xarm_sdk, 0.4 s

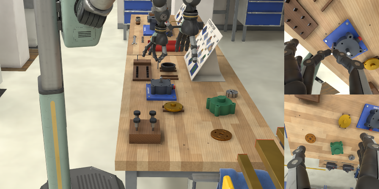R 453 -369 311, 0 0 -100, 0 100 0, 126, tips 0 -75 145, 23 74 147, 0 74 147, -23 74 147. L 440 1 164, -4 7 -100, 50 -86 -8, 1, tips 0 11 145, 23 -82 143, 0 -7 147, -23 -82 143. Base. Camera -140 -1796 806, 24 88 -41, 97 -26 1
right.set_servo_cartesian([452.7, -369.0, 310.6, 179.9, -0.1, 180.0])
right.set_gripper_position(850)
right.move_thumb(0.0, -75.3, 145.1)
right.move_index(23.0, 73.6, 146.7)
right.move_middle(0.0, 73.6, 146.7)
right.move_ring(-23.0, 73.6, 146.7)
left.set_servo_cartesian([439.9, 1.1, 164.4, -175.3, 0.1, 29.8])
left.set_gripper_position(5)
left.move_thumb(0.0, 11.0, 145.2)
left.move_index(23.0, -81.8, 142.6)
left.move_middle(0.0, -7.5, 146.9)
left.move_ring(-23.0, -81.8, 142.6)
base.move(0.0, 0.0, 0.0)

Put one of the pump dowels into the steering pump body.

right.set_servo_cartesian([452.2, -369.2, 310.9, 179.8, -0.1, 180.0])
left.set_servo_cartesian([428.6, -90.8, 166.5, -175.5, 0.1, 29.8])
left.set_gripper_position(0)
left.move_thumb(0.0, 4.7, 143.0)
left.move_index(23.0, -81.9, 142.5)
left.move_middle(0.0, 1.4, 142.9)
left.move_ring(-23.0, -81.9, 142.5)
base.move(-0.1, 0.2, 0.0)
